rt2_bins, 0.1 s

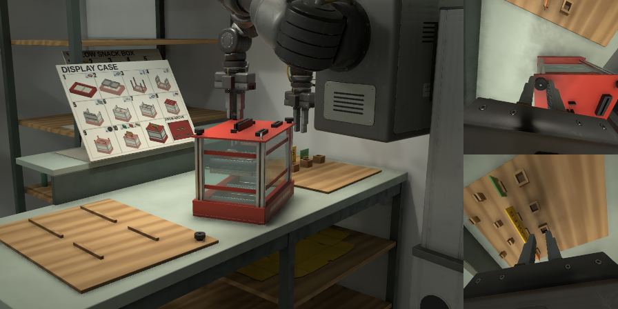R 642 -318 147, 0 0 -100, -100 0 0, 20. L 608 -13 226, 0 0 -100, -95 -30 0, 24. Base. Camera -587 957 454, 76 -61 -22, -63 -78 0

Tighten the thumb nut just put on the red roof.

0 128 128 128 128 128 128 208 128 128 128 128 128 129 177 128 128 128
